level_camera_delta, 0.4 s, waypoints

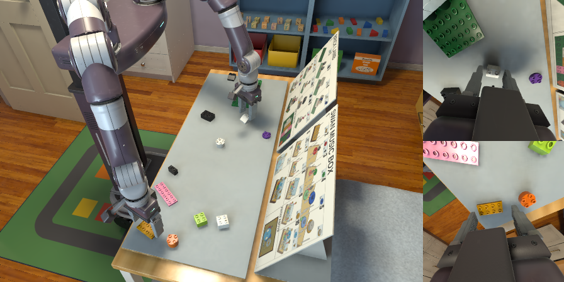R -233 818 508, 0 100 0, 80 0 -60, 78. L 86 826 983, 0 100 1, 60 1 -80, 46. Base. Camera 873, -4 70 71, 100 6 0

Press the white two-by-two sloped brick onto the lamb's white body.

R500500500 L499515500499500500500 B500500500
